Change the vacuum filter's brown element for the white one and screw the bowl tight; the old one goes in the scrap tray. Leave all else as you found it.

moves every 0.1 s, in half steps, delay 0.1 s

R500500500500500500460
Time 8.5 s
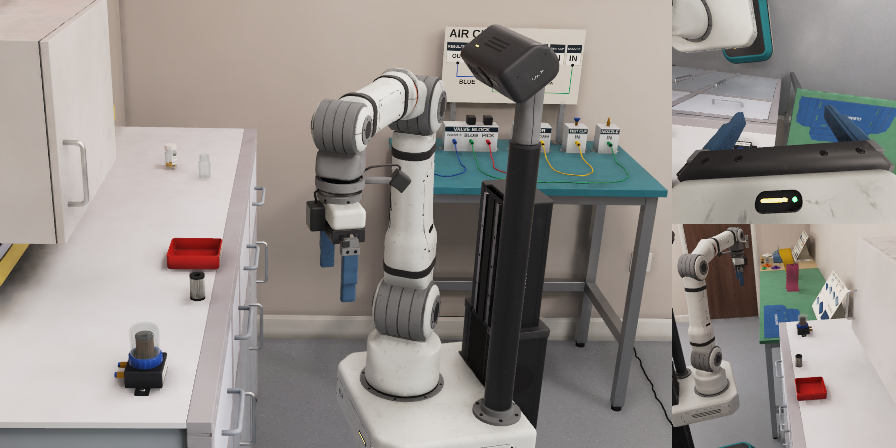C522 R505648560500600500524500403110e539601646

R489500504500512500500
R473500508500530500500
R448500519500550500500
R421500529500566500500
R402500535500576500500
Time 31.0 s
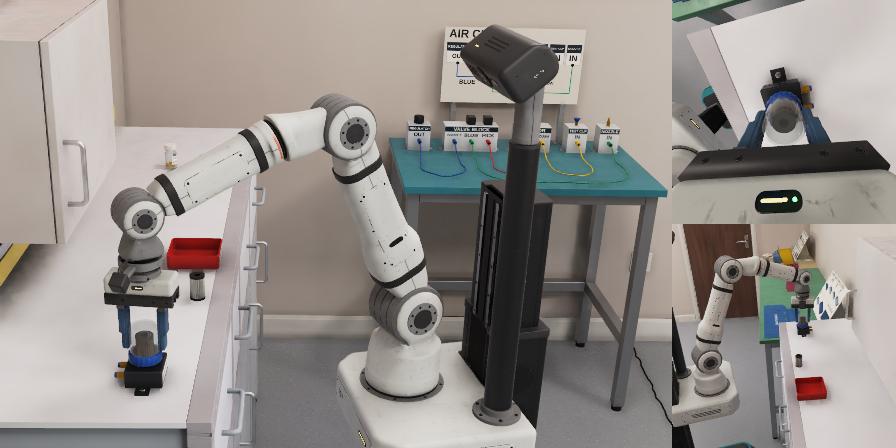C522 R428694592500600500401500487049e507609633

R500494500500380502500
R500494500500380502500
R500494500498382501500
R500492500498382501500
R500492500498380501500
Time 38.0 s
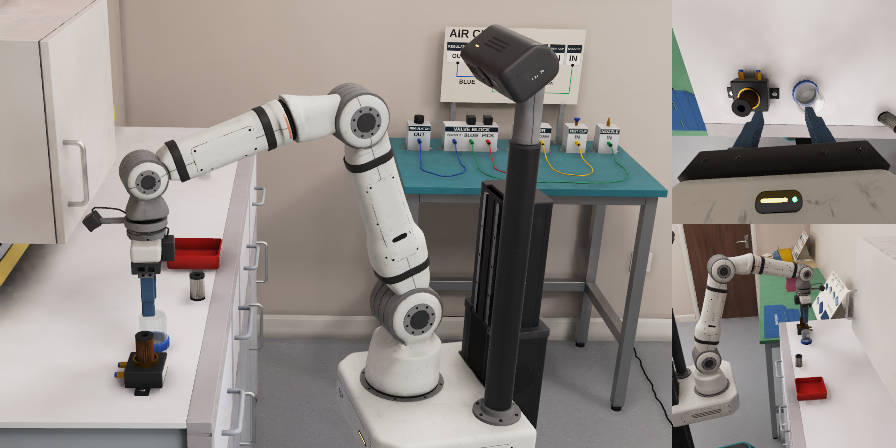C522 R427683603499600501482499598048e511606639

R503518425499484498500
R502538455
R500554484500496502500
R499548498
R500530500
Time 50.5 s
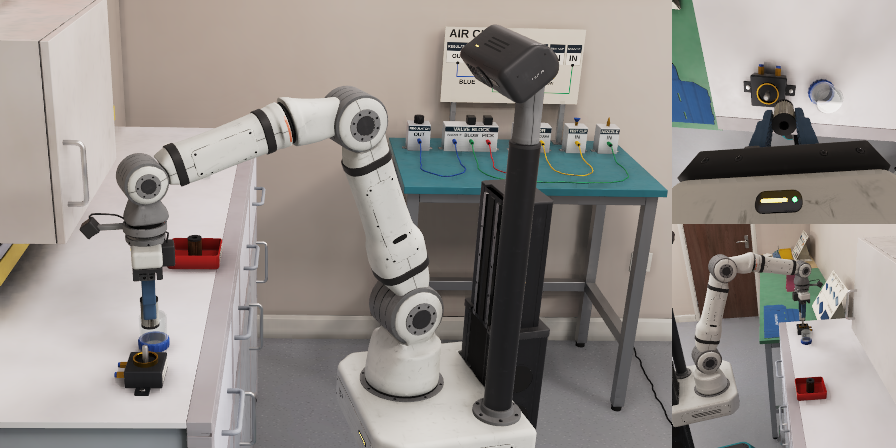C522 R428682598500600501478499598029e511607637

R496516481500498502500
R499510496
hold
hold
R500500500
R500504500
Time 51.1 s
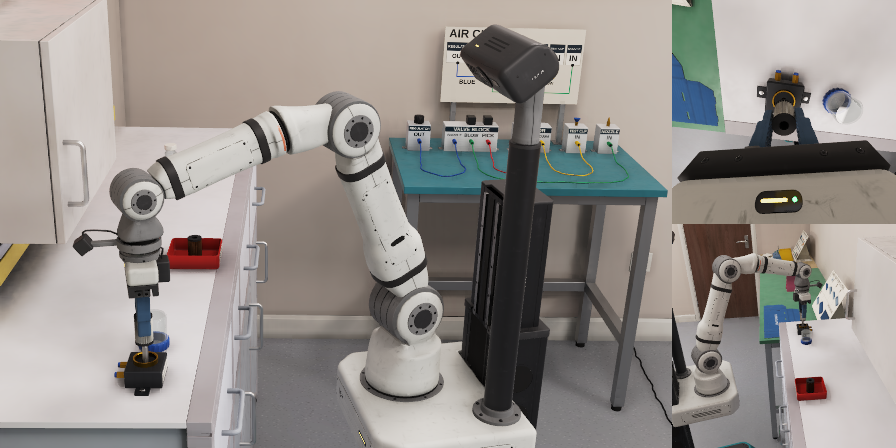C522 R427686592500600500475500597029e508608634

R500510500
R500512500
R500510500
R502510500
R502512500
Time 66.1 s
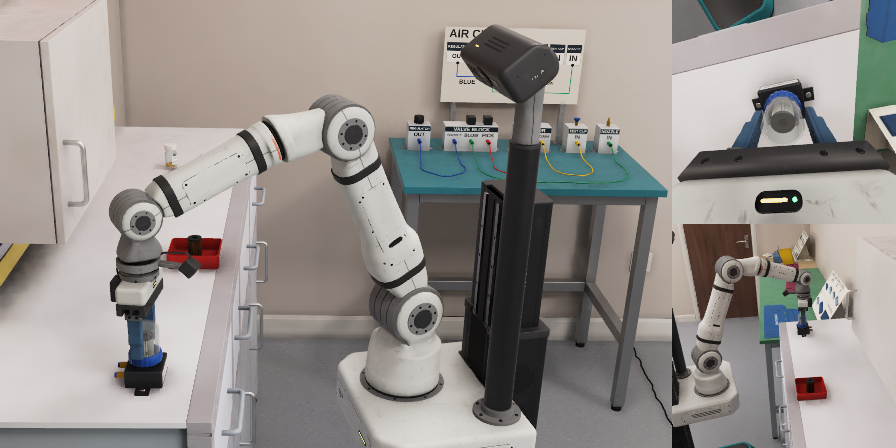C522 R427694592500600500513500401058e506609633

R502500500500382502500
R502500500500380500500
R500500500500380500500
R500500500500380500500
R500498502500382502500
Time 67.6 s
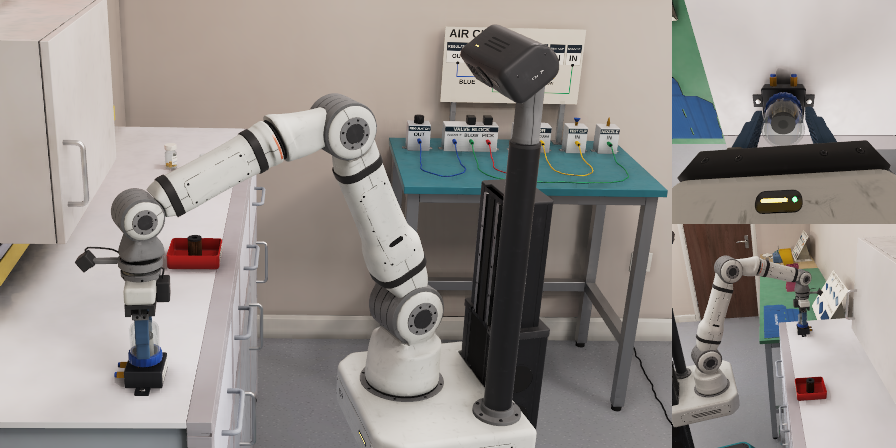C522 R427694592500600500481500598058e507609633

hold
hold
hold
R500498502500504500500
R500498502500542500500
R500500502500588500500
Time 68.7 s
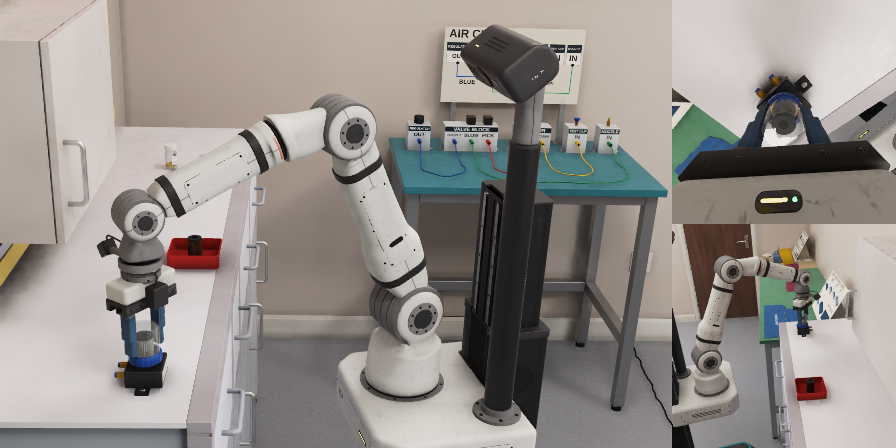C522 R428694592500600500575500566049e507609633

R500500500500620500500
R500500500498620500500
R500500500498620500500
R500500500498620500500
R498500500498620500500
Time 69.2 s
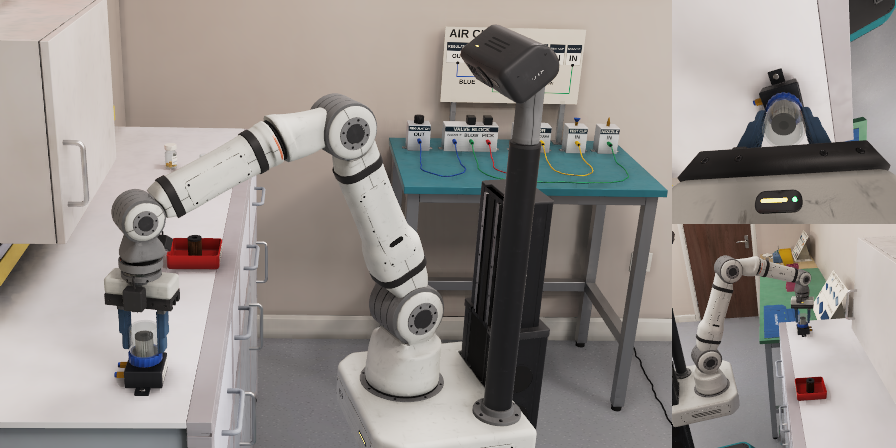C522 R428694592500600500596500472049e507609633

R498500500498618500500
R498500500498618500500
R498500500498620500500
R498500500498620500500
R498500500498620500500
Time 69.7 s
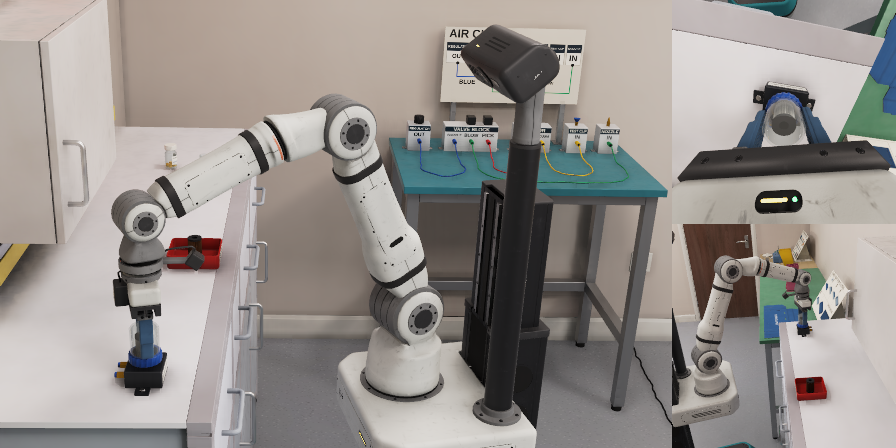C522 R428694592500600501517501401049e507609633

R498500501498620500500
R498500501498620500500
R498500501498618500500
R498500501500618500500
R498500501500620500500
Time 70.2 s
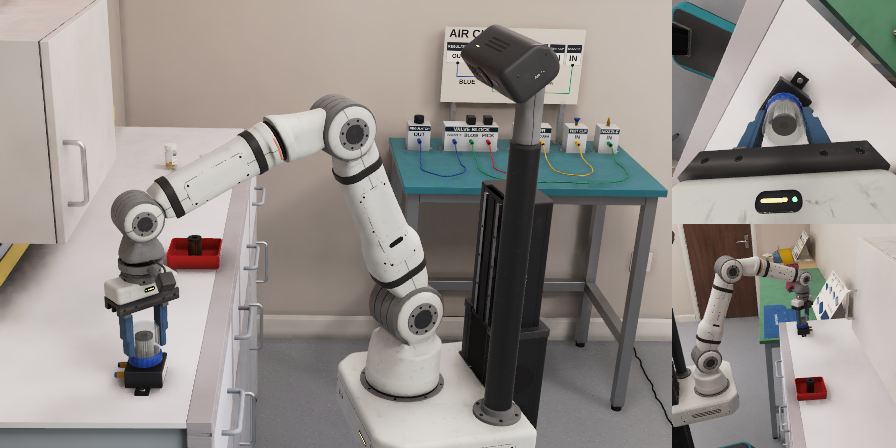C522 R428694592500600500413501451049e506609633

R498500501500620500500
R500500502500620500500
R500500502500620500500
R500500502500616500500
R500500502500578500500
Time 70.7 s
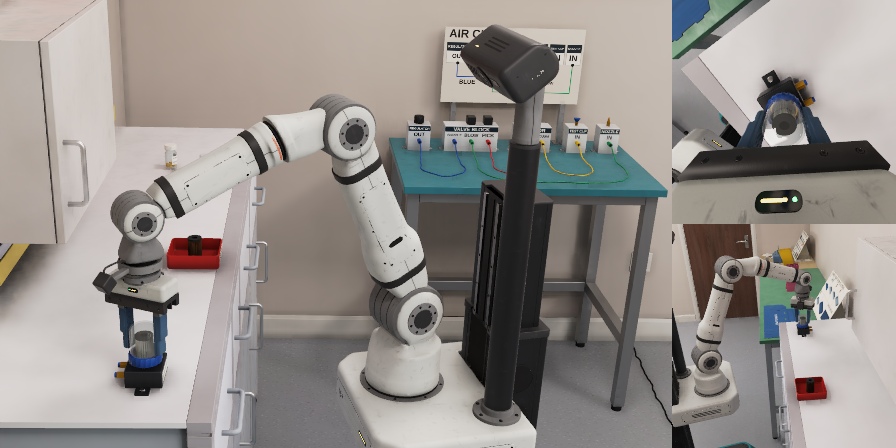C522 R428695592500600500418500558049e506609633

R500498502500532500500
hold
hold
R500498502500500500515
R500498502500500500509
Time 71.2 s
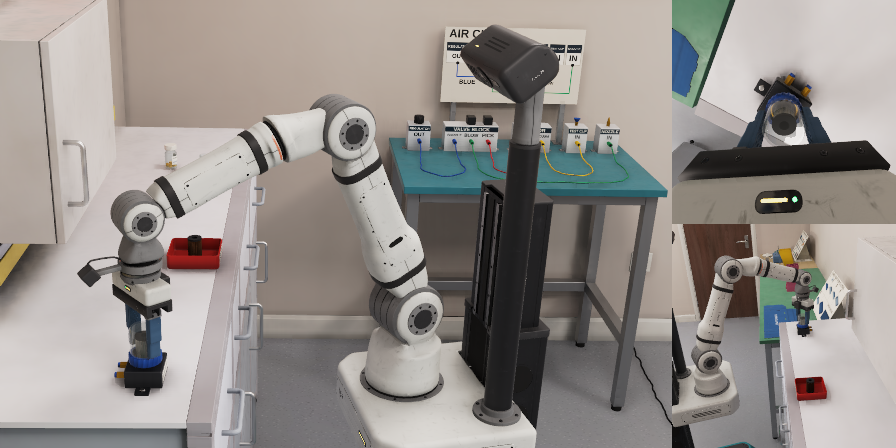C522 R428695592500600500435500576049e506609633

hold
R500500500
R500500500500496500500
R500500500500458500500
R502500500500412500500
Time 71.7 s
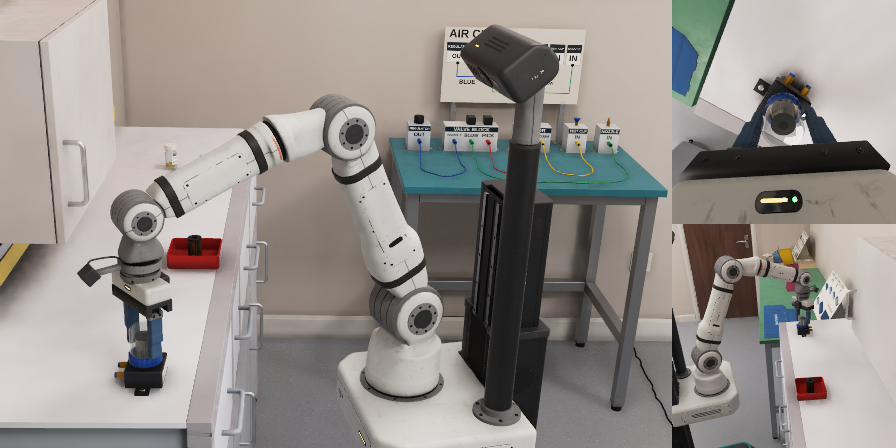C522 R427694592500600500426500567058e506609633

R502500500500388500500
R500500500500382500500
R500500500500380500500
R500500500500380500500
R500498500500380502500
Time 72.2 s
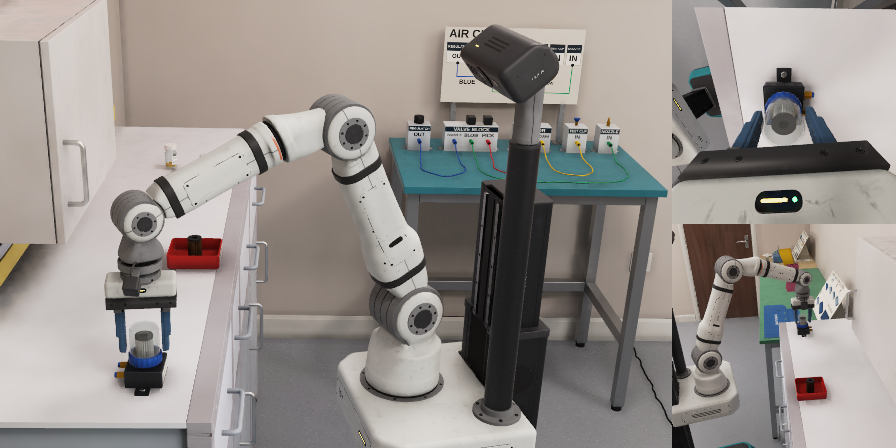C522 R427695592500600500403500476058e506609633

R500498500500380500500
R500500500500382500500
R500502500500382500500
R500500500500380500500
R500498500500380500500
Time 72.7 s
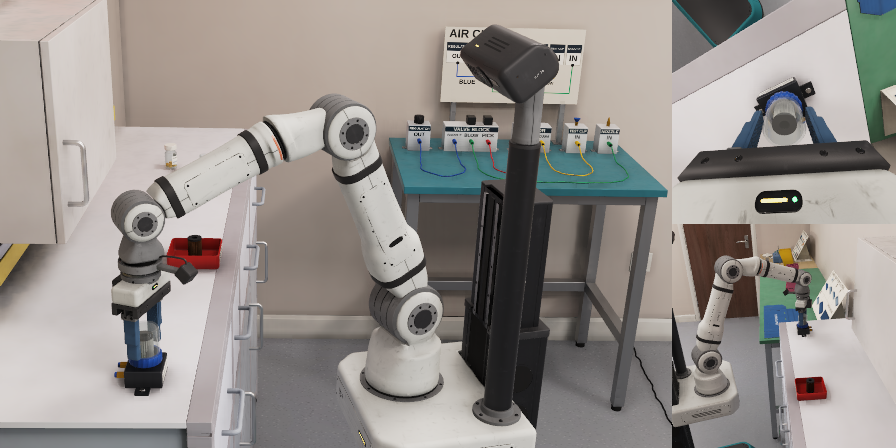C522 R427695592500600500479500402058e507609633

R500500500500382500500
R500500500500382500500
R500500500500380500500
R500500500500380500500
R500498500500382500500
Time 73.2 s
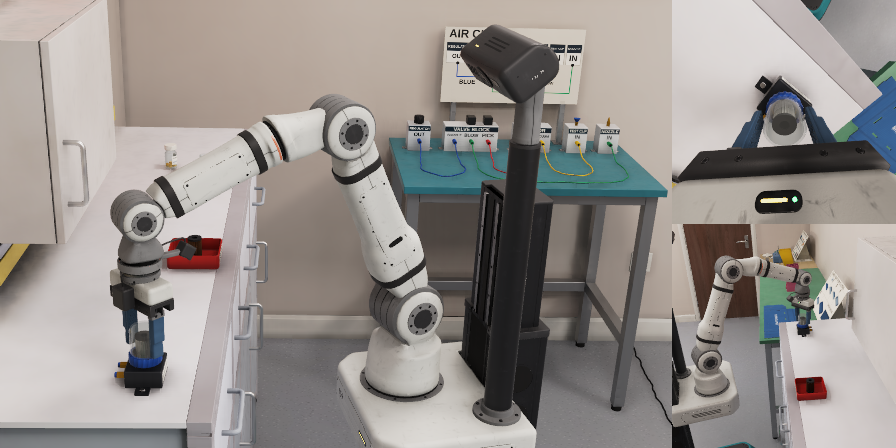C522 R427695592500600500585500448058e506609633

R502498500500382502500
R502500500500380502500
R500500500500380500500
R500500500500380500500
R500500500500380500500
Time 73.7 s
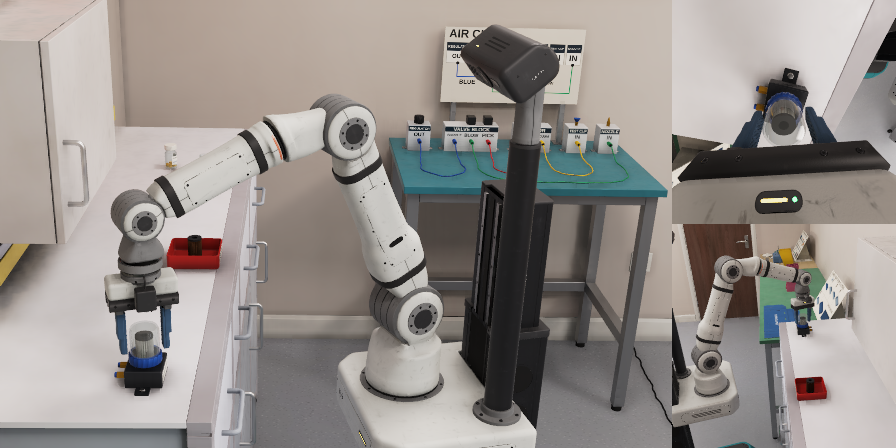C522 R427695592500600500584500554058e506609633

R500498500500382502500
R500500500500382502500
R500500500500380500500
R500500500500384500479
R500500500500422500500
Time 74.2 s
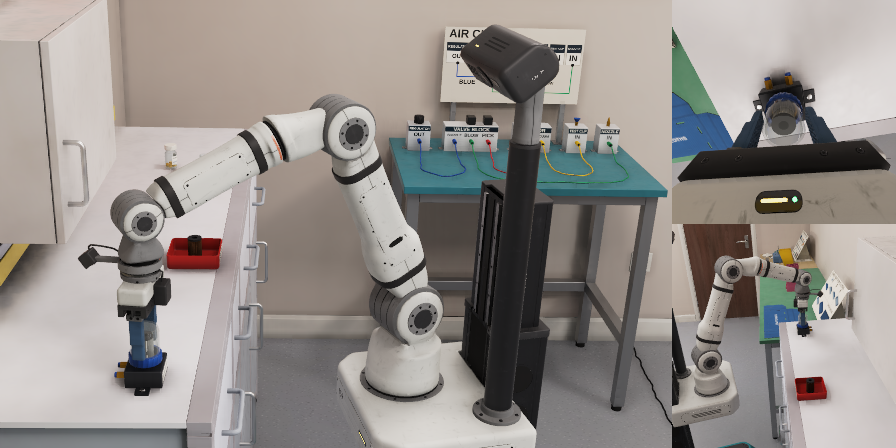C522 R427695592500600500499500600058e506609633

R502498500500468500500
hold
R501498502500504500500
R501498502500540500500
R501498502500588500500
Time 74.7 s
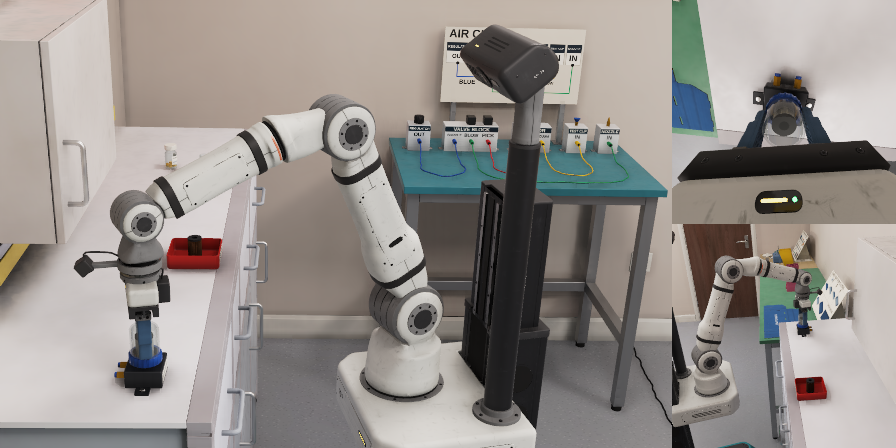C522 R427695592500600500486500599049e506609633

R502498500500614500500
R502498500500620500500
R500498500500620500500
R500498500500620500500
R500498500500620500500
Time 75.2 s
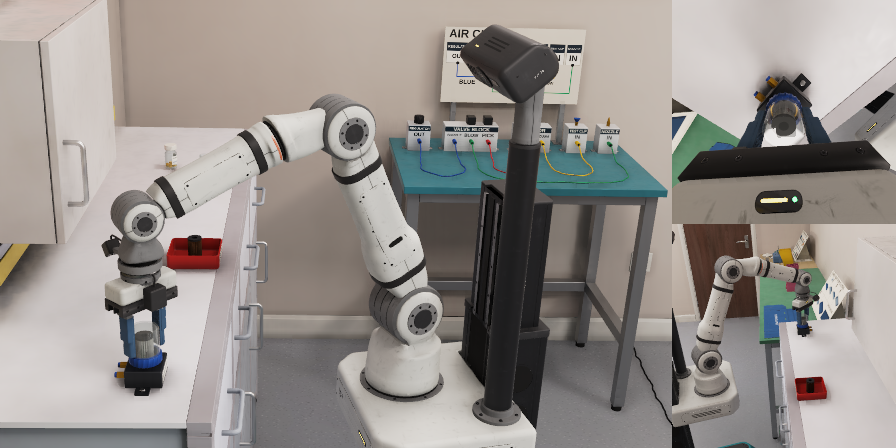C522 R427695592500600500582500558049e506609633

R500498500500620500500
R500498500500620500500
R500498500500620500500
R498498500500620500500
R498498500500618500500
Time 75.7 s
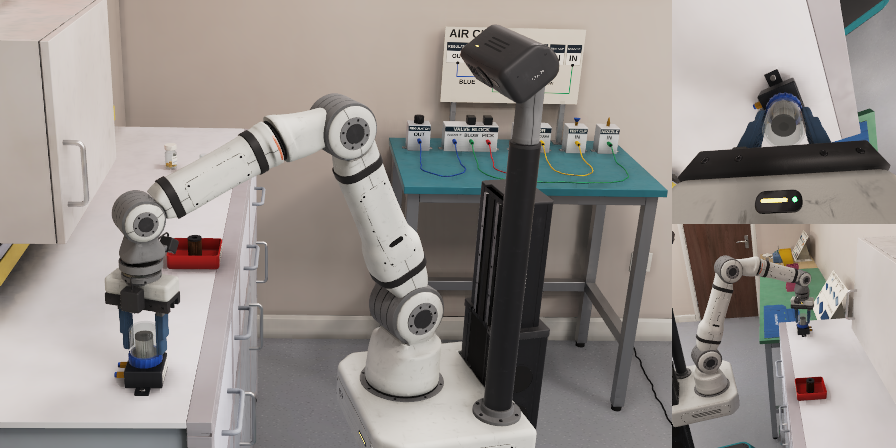C522 R428695592500600500587500451049e507609633

R498498500500618500500
R498498500498620500500
R498498500498620500500
R498498500498620500500
R498498500498620500500
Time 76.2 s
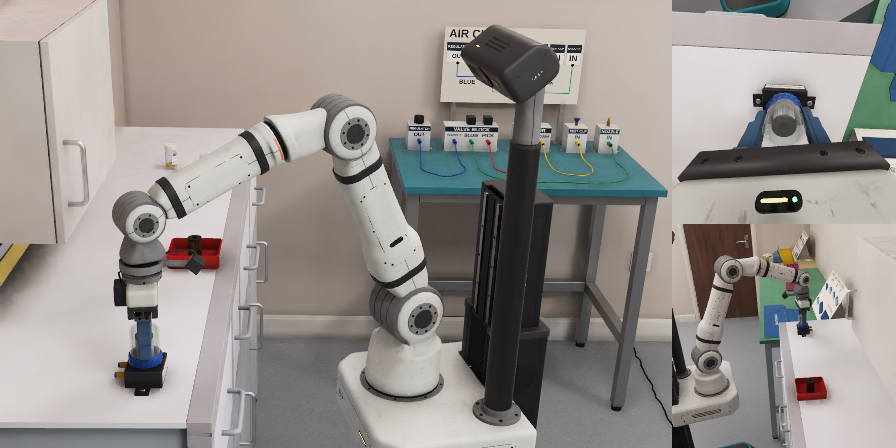C522 R428695592500600500505501400049e507609633

R498498501498618500500
R498498501498618500500
R498498501498620500500
R498498501498620500500
R498498501498620500500
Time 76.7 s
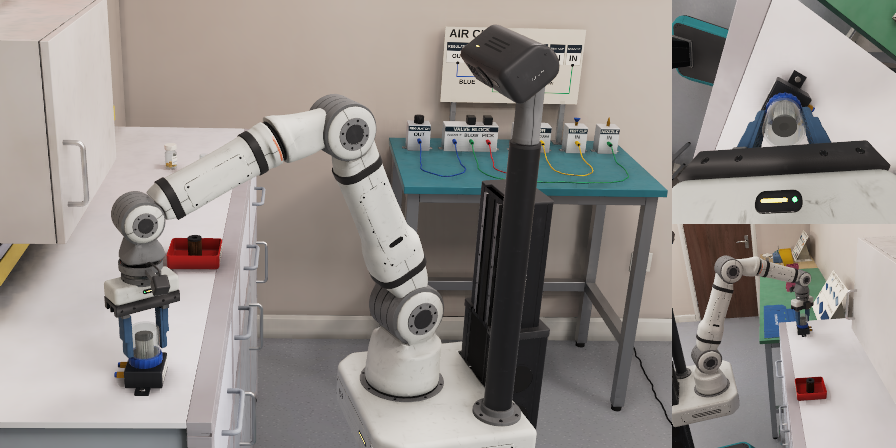C522 R428695592500600501412500452049e506609633

R498498501498620500500
R500498502500620500500
R500498502500620500500
R500498502500616500500
R500498502500578500500
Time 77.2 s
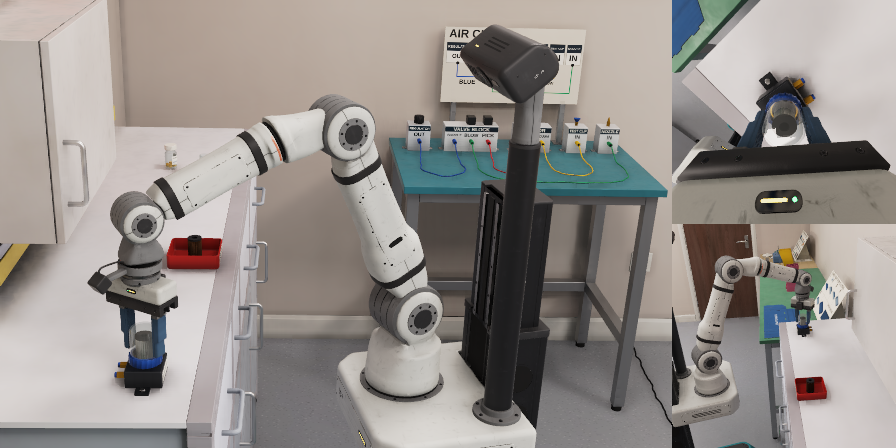C522 R428695592500600500418500558049e506609633

R500498502500532500500
hold
hold
R500498502500500500514
R500498502500500500509
hold
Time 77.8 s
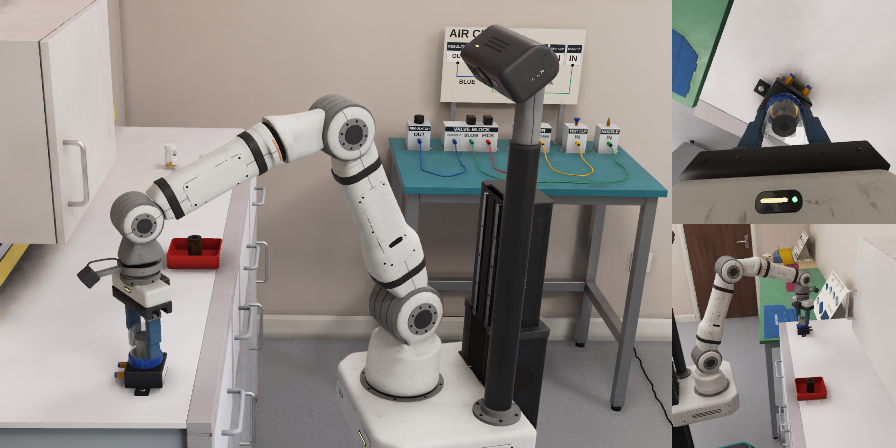C522 R427695592500600500435500576052e506609633

hold
R502500500500496500500
R502500500500460500500
R500500500500414500500
R500500500500390500500
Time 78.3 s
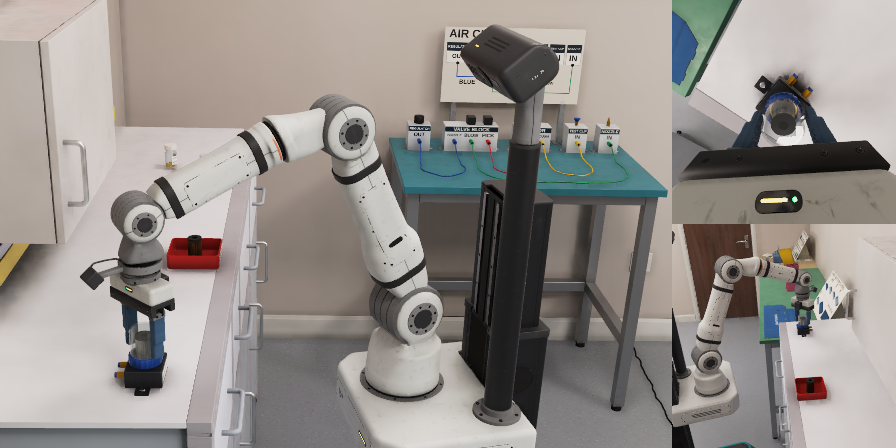C522 R427695592500600500415500552058e506609633

R500500500500384500500
R500500500500384502500
R500500500498384500500
R500500500500384500500
R500500500500388500479
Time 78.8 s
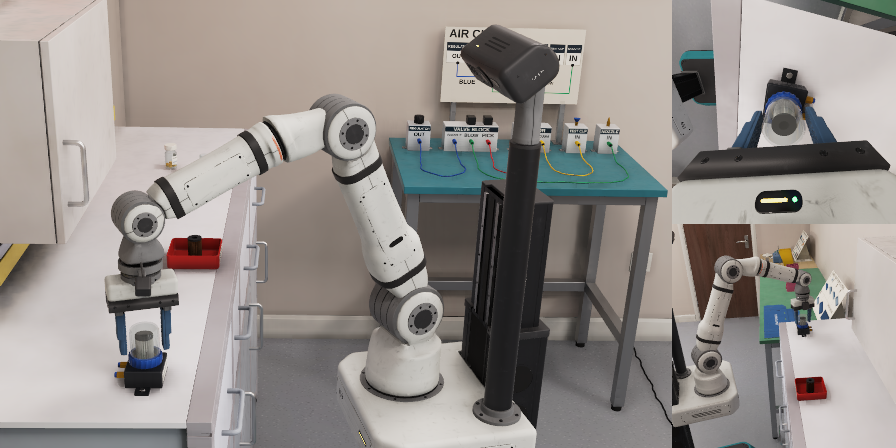C522 R427695592500600500414500449058e506609633

R502498500500424500500
R500498500500468500500
R500500500
hold
hold
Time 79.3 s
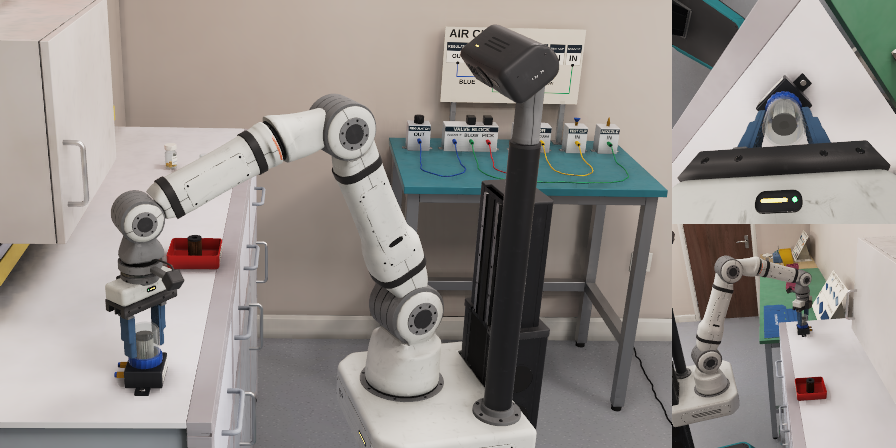C522 R427695592500600500437500422048e506609633

R500500500500504500500
R500500500500534500500
R500500500500574500500
R500500500500594500500
R500500500500598500500
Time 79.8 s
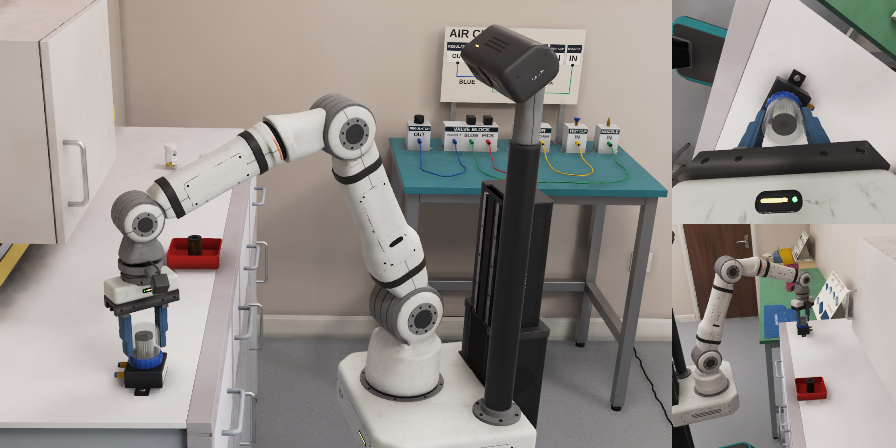C522 R428695592500600500413500450048e506609633

R500500500500598500500
R500500500500596500500
R500500500500578500500
R498500500500554500500
R498500500500536500500
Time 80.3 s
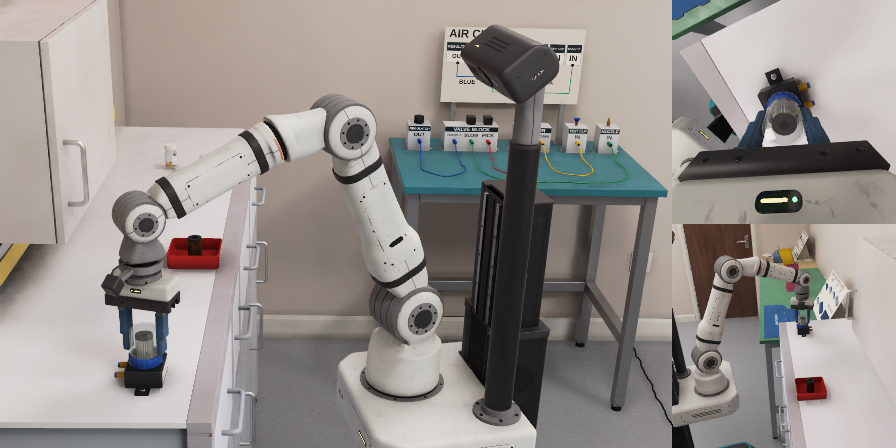C522 R428695592500600500404500528048e507609633

R498500500500524500500
R498500500500518500500
R498500500500514500500
R498500500500510500500
R498500500500506500500
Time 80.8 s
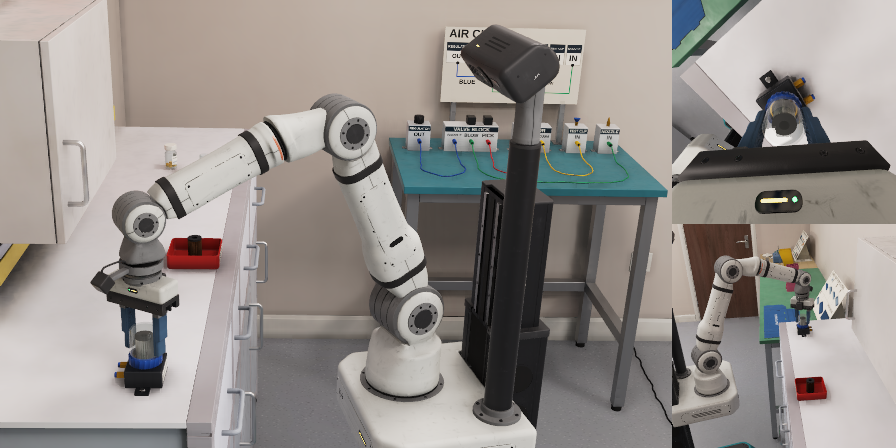C522 R428695592500600500411500546048e507609633

R498500500500504500500
R498500500500504500500
R498500500500504500500
R498500500498504500500
R498500500498504500500
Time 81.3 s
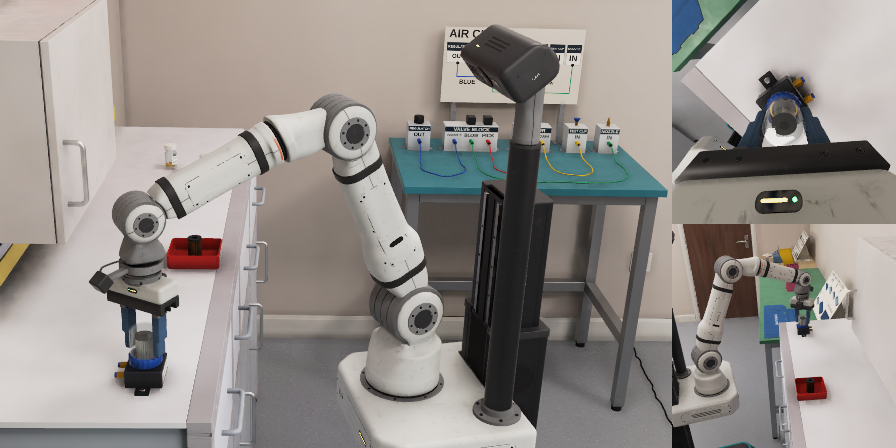C522 R428695592500600500413500549048e507609633

R498500500500504500500
R498500500500504500500
R498500500498504500500
R498500500498504500500
R498500500500504500500
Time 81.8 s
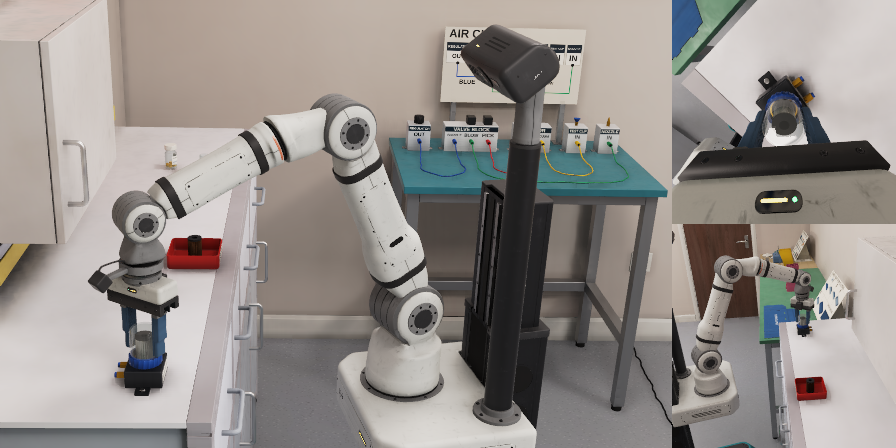C522 R428695592500600500414500551048e507609633

R498500500500508500500
R498500500498510500500
R500500500500500500500
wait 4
R500500500500500500518
R500498500
R500484500
R500464500
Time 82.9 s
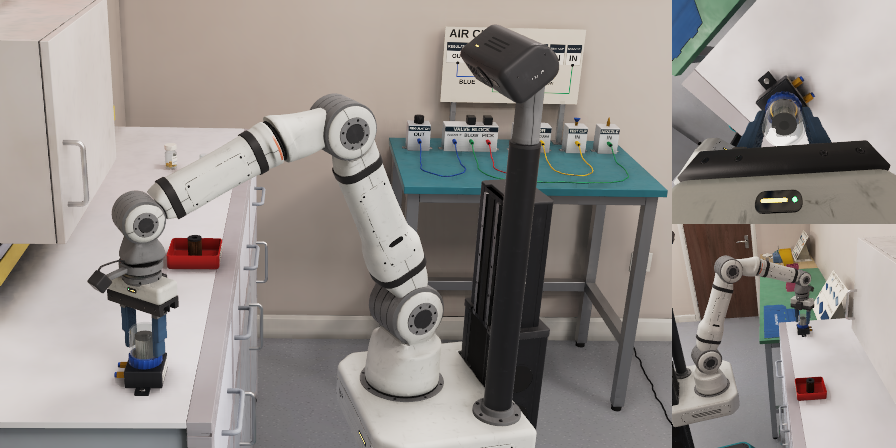C522 R428695592500600500414500551054e507609633

R502434500
R507412504500500500514
R529412515
R552426524
R561446529
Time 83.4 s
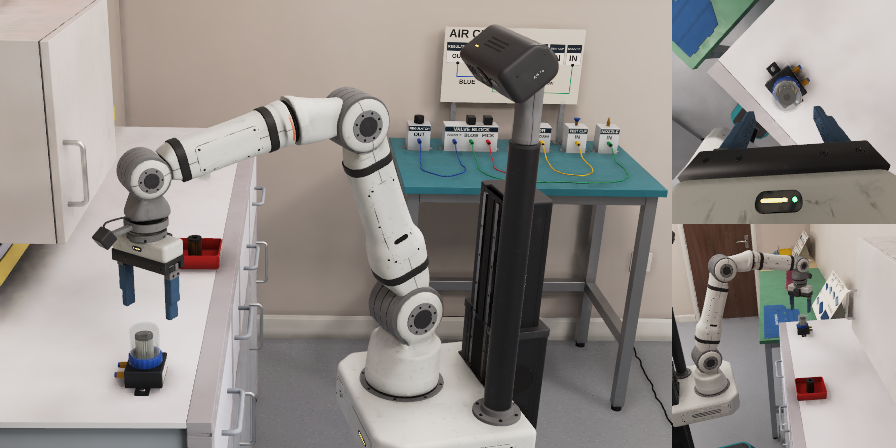C522 R433674595499600500414499552080e516605638

R557466528
R542482522
R525490514
R511496505
hold
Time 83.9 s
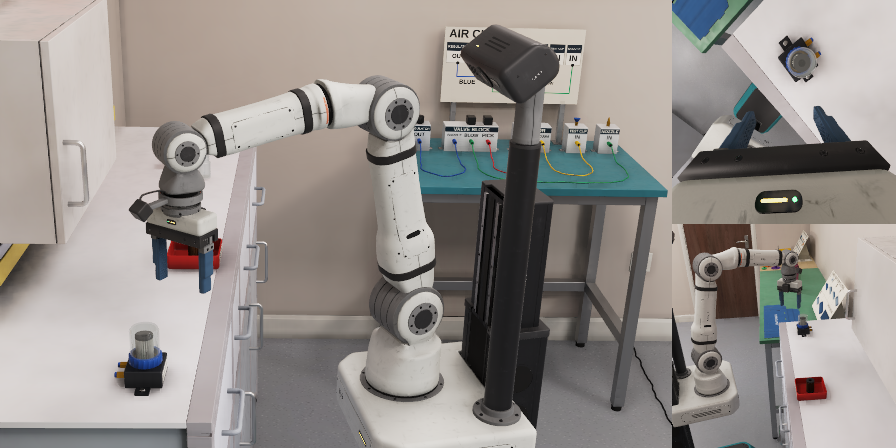C522 R443668600499600500414499552080e526602643

R500500500
hold
hold
hold
hold
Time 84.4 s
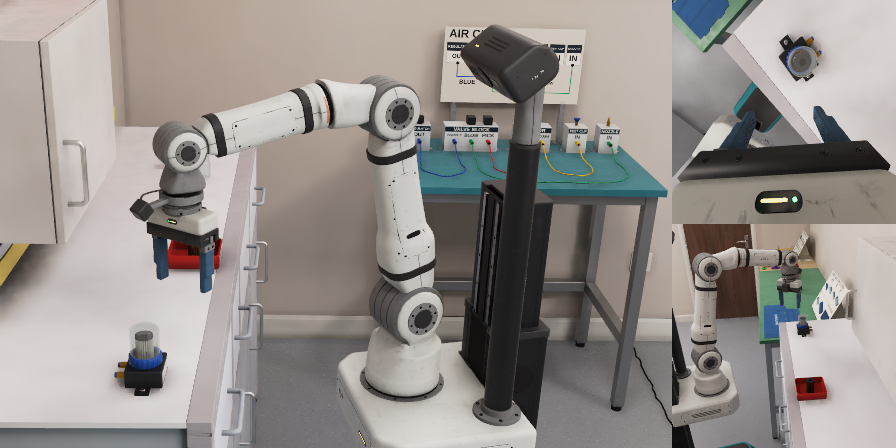C522 R443668600500600500414500552080e525602643

hold
hold
hold
hold
hold
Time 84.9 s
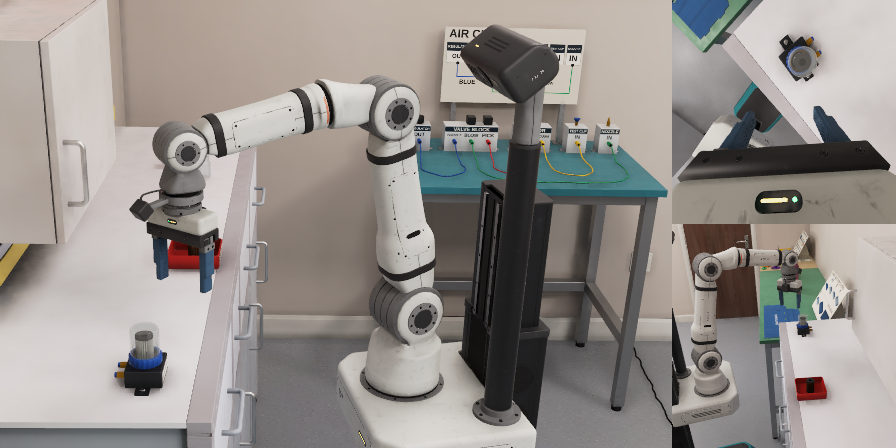C522 R443668600500600500414500552080e525602643

done
